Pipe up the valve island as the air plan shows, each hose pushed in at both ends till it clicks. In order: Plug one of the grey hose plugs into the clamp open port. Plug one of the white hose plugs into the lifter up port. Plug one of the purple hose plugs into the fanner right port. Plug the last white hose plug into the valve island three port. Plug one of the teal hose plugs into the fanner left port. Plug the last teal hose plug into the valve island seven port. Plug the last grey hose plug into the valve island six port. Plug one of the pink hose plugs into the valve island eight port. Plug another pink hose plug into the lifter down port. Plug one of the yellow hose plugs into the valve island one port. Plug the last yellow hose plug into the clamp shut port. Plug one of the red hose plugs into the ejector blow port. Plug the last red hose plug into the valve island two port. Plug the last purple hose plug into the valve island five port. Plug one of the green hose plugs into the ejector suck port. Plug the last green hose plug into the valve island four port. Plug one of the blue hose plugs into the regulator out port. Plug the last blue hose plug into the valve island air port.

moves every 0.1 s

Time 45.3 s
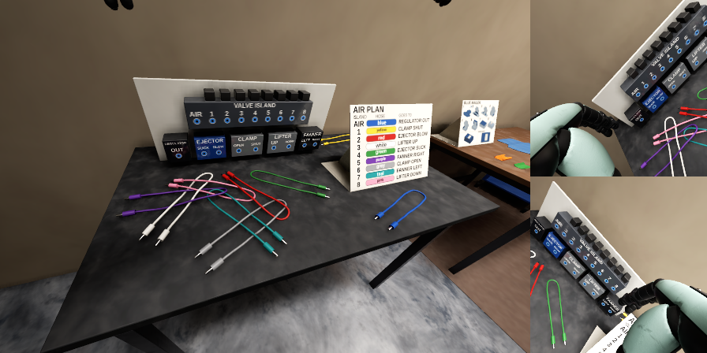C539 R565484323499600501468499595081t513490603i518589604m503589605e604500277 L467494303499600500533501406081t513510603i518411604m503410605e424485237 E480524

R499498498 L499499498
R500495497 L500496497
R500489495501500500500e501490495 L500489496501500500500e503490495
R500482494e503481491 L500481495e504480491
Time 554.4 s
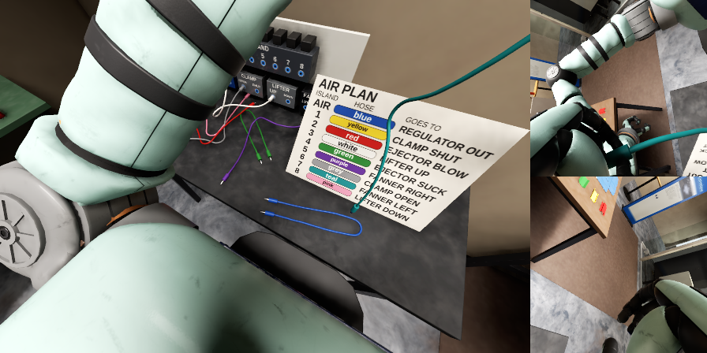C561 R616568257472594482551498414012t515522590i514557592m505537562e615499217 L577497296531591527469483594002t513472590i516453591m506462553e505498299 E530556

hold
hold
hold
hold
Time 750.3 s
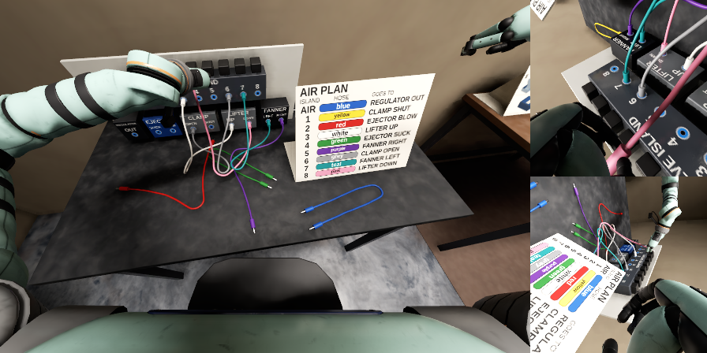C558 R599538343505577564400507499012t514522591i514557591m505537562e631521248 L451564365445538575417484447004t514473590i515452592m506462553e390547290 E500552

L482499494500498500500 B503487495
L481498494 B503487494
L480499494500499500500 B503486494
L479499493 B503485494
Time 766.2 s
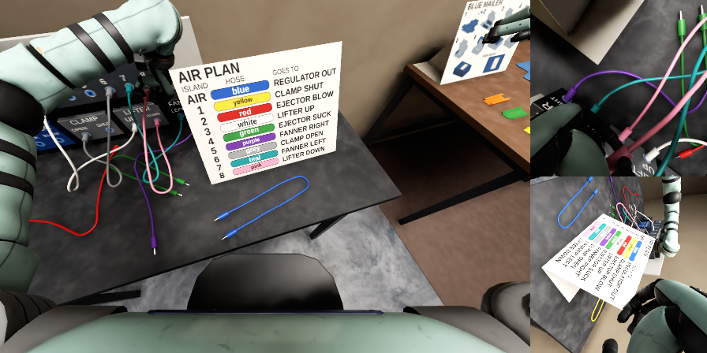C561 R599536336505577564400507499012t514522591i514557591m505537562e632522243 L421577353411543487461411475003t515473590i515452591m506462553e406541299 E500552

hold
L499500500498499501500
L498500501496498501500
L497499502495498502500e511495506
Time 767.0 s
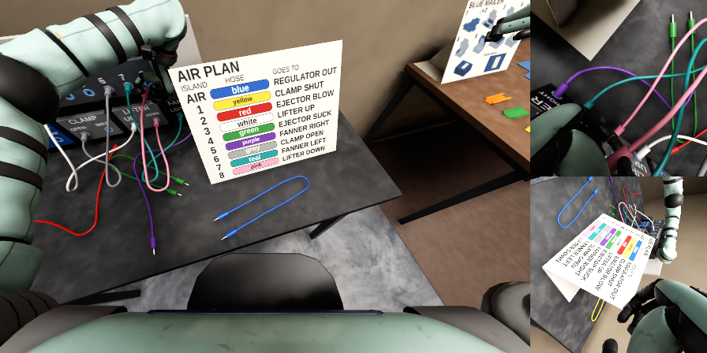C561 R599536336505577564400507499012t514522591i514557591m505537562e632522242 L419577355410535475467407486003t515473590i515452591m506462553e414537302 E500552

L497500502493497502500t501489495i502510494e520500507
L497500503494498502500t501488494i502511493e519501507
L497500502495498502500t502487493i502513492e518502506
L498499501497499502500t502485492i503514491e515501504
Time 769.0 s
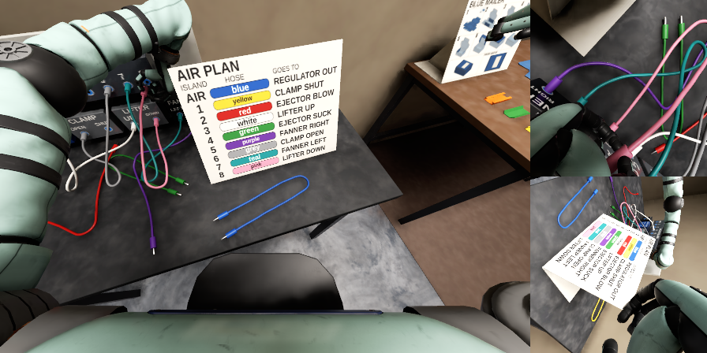C561 R599536336505577564400507499012t514522591i514557591m505537562e632522242 L418577357410528467472404494003t515473590i515452591m506462552e424536305 E500552

L500498500
L500497501
hold
L500498500
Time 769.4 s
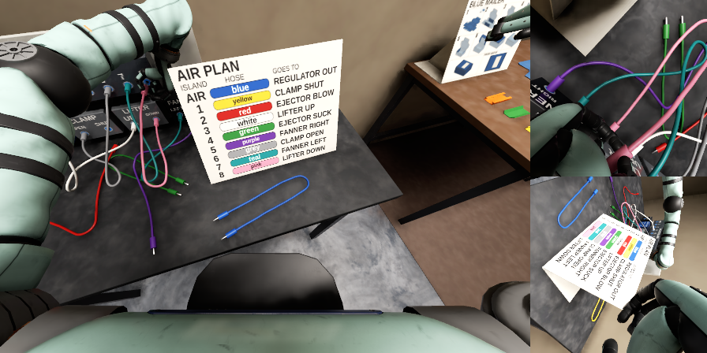C561 R599536336505577564400507499012t514522591i514557591m505537562e632522242 L418577358410528467472404494003t515473590i515452591m506462552e425537306 E500552

L499498500
L498499500
L498499500
L499499500
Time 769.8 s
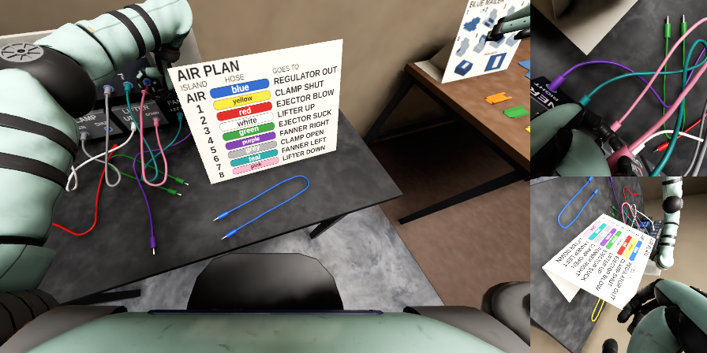C561 R599536336505577564400507499012t514522591i514557591m505537562e632522242 L418577359410528467472404494003t515473590i515452591m506462552e427537306 E500552

L499498500
L499498500
hold
L499499499t499493497i501507496m500500501
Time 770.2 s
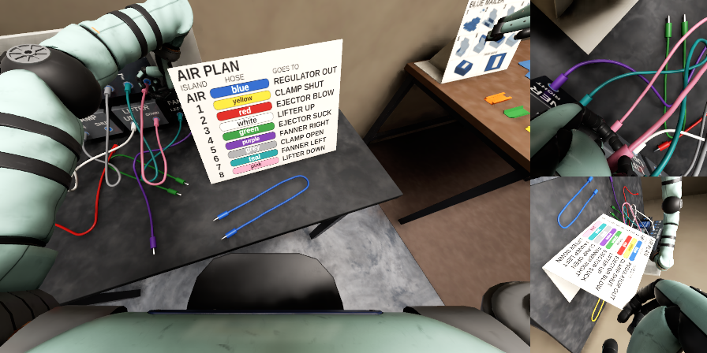C561 R599536336505577564400507499012t514522591i514557591m505537562e631522242 L418576360410528467472404494003t516473590i515452591m506462552e428538307 E500552

Lt499494497i501506496
Lt500492497i502508496
Lt500490495i502510494
hold
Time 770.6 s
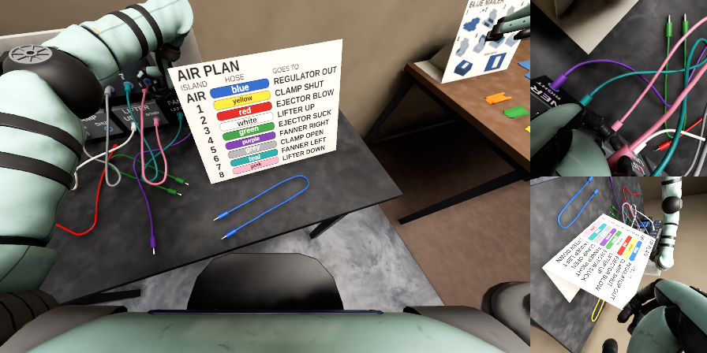C561 R599536336505577564400507499012t514522591i514557591m505537562e631522243 L418576360410528467472404494003t516473590i516452591m506462553e428538307 E500552

Lt500488495i502512494
hold
hold
hold
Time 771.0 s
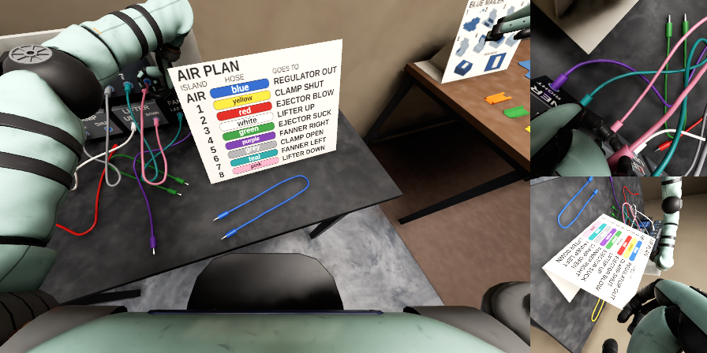C561 R599536336505577564400507499012t514522591i514557591m505537562e631522243 L418577360410528467472404494003t516473590i515452592m506462553e428538307 E500552

Lt500486493i503513492
Lt500484491i503515490
L499498499t501483491i504515489
L500498499
L500498500
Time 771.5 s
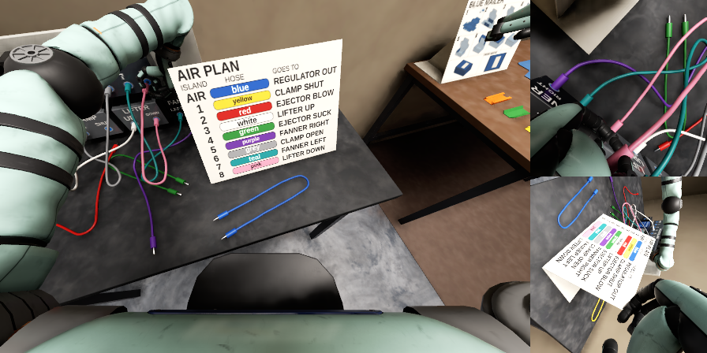C561 R599536336505577564400507499012t514522591i514557591m505537562e632522243 L418576360410528467472404494003t516472590i515452592m506462553e428538307 E500552

L501497500
L501497500
L500498501
L500498501500502500500
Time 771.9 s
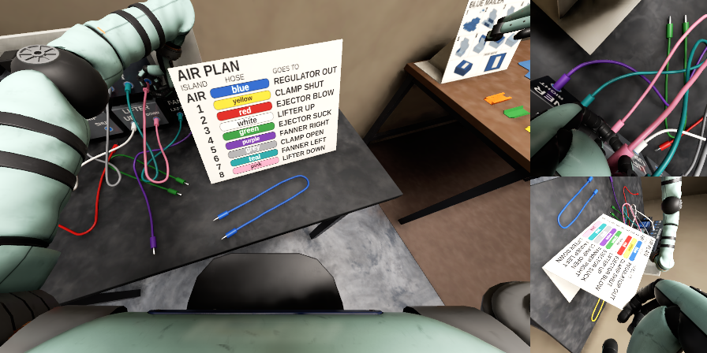C561 R599536336505577564400507499012t514522591i514557591m505537562e632522243 L419576361410528467472404494002t516472590i515452592m506462553e430538307 E500552

hold
L499498501501502500500
L498498501501503500500
L499498501
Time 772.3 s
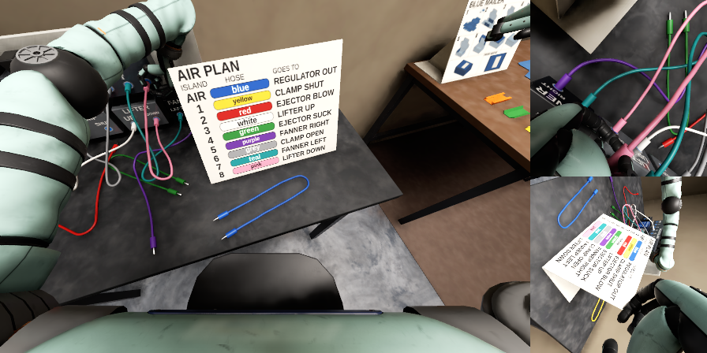C561 R599536336505577564400507499012t514522591i514557591m505537562e632522243 L419576362409528470472404495002t516472590i515452592m506462553e430538307 E500552

L499498501501502500500
L498498501501503500500
L498499501
hold
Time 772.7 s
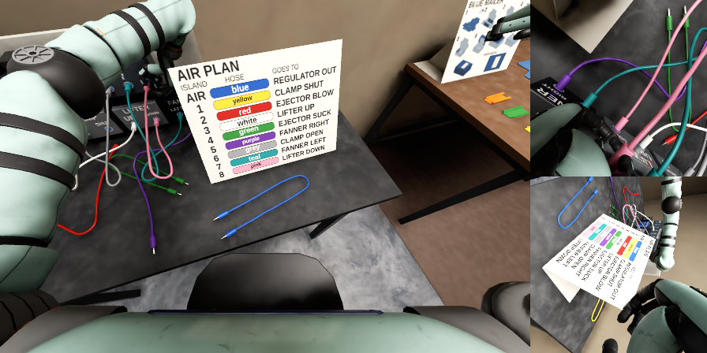C561 R599536336505577564400507499012t514522591i514557591m505537562e631522243 L418576363408528474472404495002t516472590i515452592m506462553e429538307 E500552

hold
hold
L498499501501502500500
L498499501502505500500
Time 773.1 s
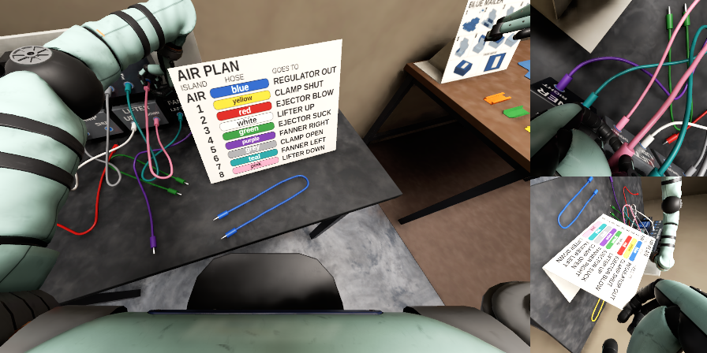C561 R599536336505577564400507499012t514522591i514557591m505537562e631522243 L418576363407529477472404494002t517472590i515452592m506462553e428538307 E500552

L497498501502507500500
L497498502502507500500
L497498503502505500500
L497499504501504500500t499484491i504516489
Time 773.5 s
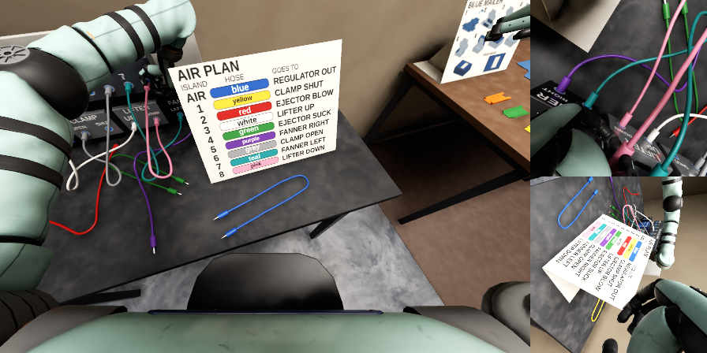C561 R599536336505577564400507499012t514522591i514557591m505537562e631522244 L418576364405529486472404494002t517472590i515452592m506462553e423538306 E500552

L497499505501504501500
L497499504501504501500
L497498503501504500500
L497498504501503500500
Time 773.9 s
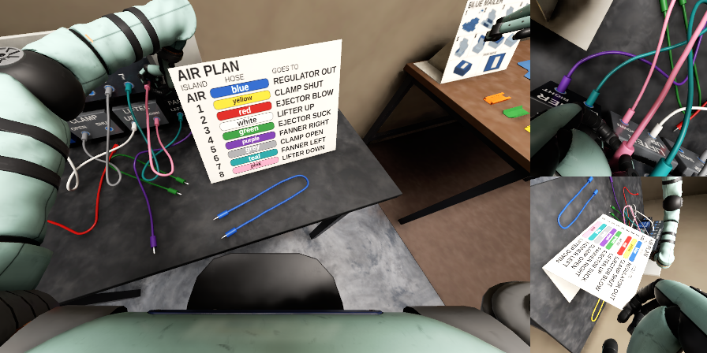C561 R599536336505577564400507499012t514522591i514557591m505537562e631522244 L418576365404528492472404495002t517472590i515452592m506462553e422538306 E500552

hold
L497499503
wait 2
L498499500
L498499498
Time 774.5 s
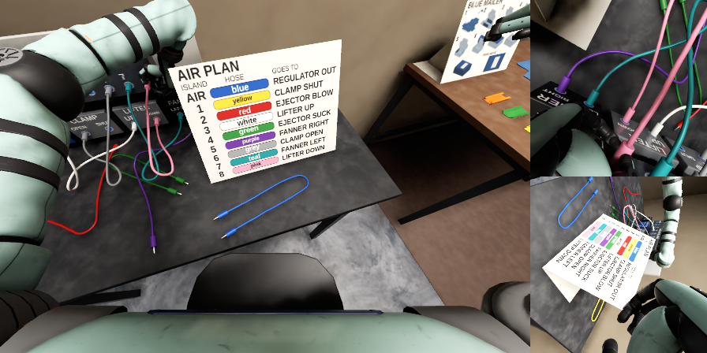C561 R599536336505577564400507499012t514522591i514557591m505537562e631523244 L418576365404528493472404495003t517472590i515452592m506462553e421538306 E500552

L499499496
L499498494
L500498494t501484491
L500498494
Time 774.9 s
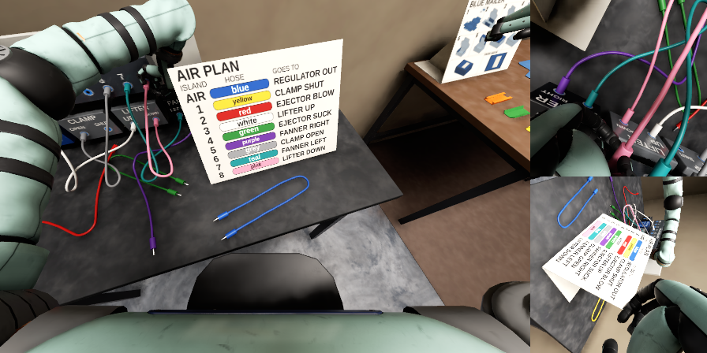C561 R599536336505577563400507499012t514522591i514557591m505537562e632522242 L418576363404528493472404495003t515472590i515452592m506462553e419537304 E500552

L500498494
hold
hold
L500497496
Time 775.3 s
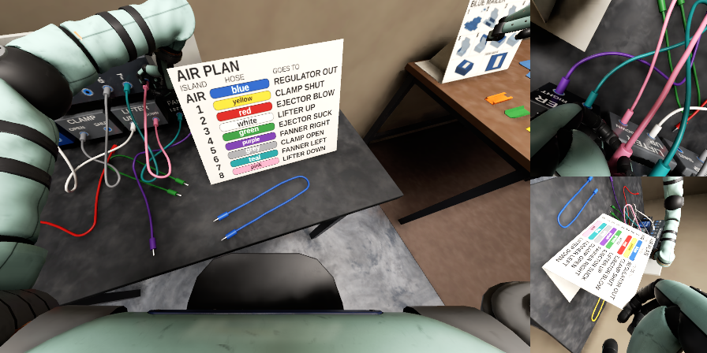C561 R599536335505577563400507499012t514522591i514557591m505537562e632521241 L418576362404528492472404495003t515472590i515452592m506462553e419536303 E500552

hold
hold
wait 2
L499498496t502491495i502510494
Lt500499500i500501500
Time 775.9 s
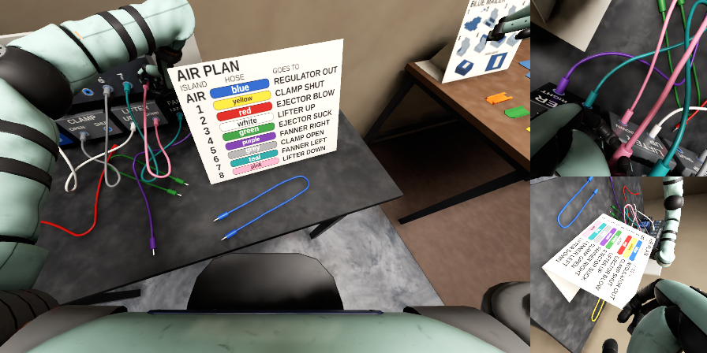C561 R599536335505577563400507499012t514522591i514557591m505537562e632521241 L418575362404528492472404495003t515472590i515452592m506462553e419536303 E500552

Lt500501500i500499500
Lt500502500i500499500
Lt500502500i500499499
Lt500503500i500498499
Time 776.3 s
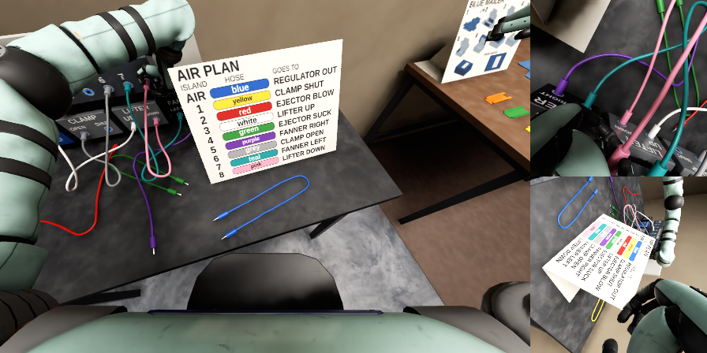C561 R599536336505577564400507499012t514522591i514557591m505537562e631522242 L418575363404528493472404495006t514474590i515449593m506462553e419536304 E500552

L499499499t500506500i499493499m500501503
Lt500503500i499492499m500500505
Li500495499m500500505
Li500499500m500500505
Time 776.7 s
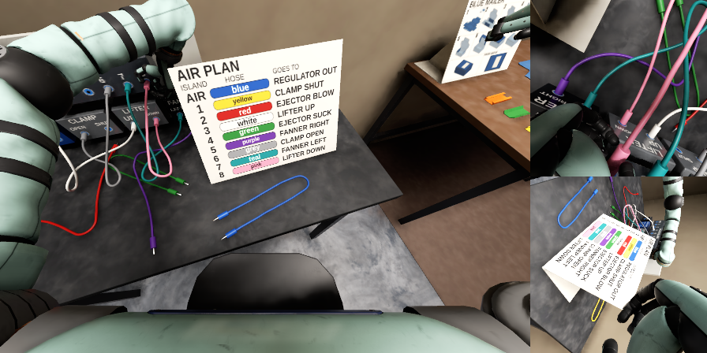C561 R599536336505577564400507499012t514522591i514557591m505537562e632522242 L418575363404528493472404495013t514478590i514442591m506462558e419537304 E500552

Li500501500m500501504
L500499496m500501503
L502499495i500501500m500501502
L505498497
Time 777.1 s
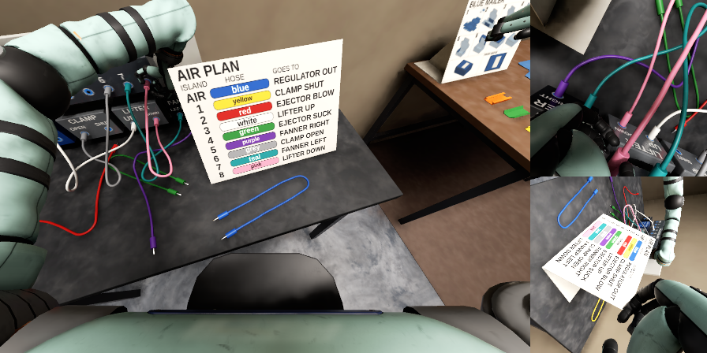C561 R599536336505577564400507499012t514522591i514557591m505537562e632522242 L419576362404528493472404495012t514478590i514443591m506463562e418536304 E500552

L508495498501500499500
L511492497501501498500
L510484494501501496500
L504472491502502493500
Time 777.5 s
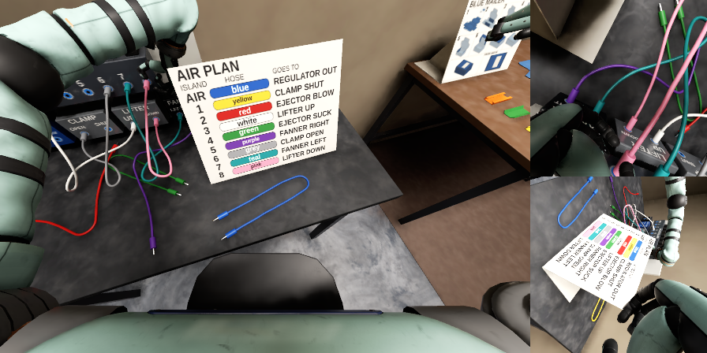C561 R599536336505577563400507499012t514522591i514557591m505537562e631522242 L424570360406533495468406494012t514478590i514443591m506464562e419533303 E500552

L500465489503502491500
L498462488503502490500
L498464488503503489500
L499470488504503487500
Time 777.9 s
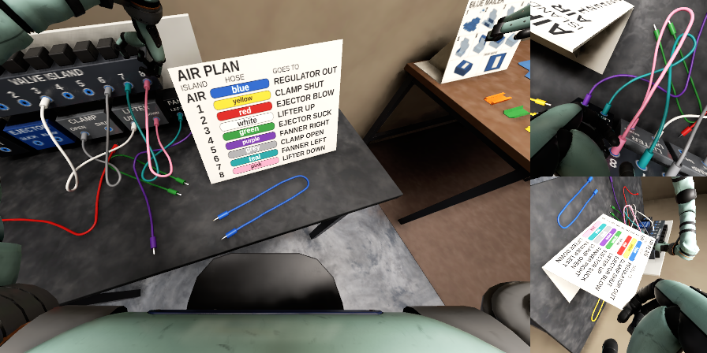C561 R599536336505577564400507499012t514522591i514557591m505537562e632522242 L424557357411545501455411491012t514478590i514443591m506464562e411523298 E500552

L499476487504504485500
L499478487504504485500
L499480487505504485500
L499481486505504484500
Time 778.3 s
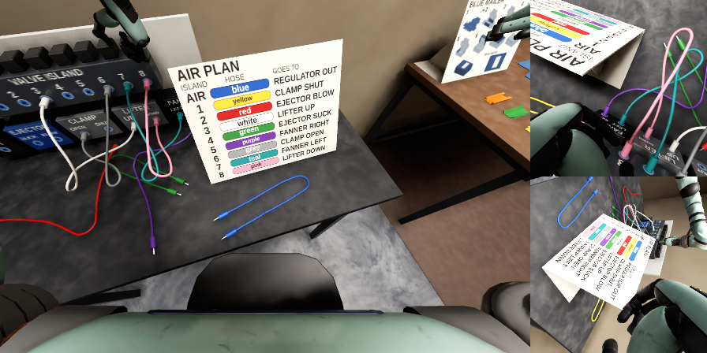C561 R599536336505577564400507499012t514522591i514557591m505537562e632522242 L425547351426566512433427488012t514478590i514443591m506464562e401520291 E500552

L499482486504504484500
L499483487504504484500
L500485487504504485500
L500486487504505485500
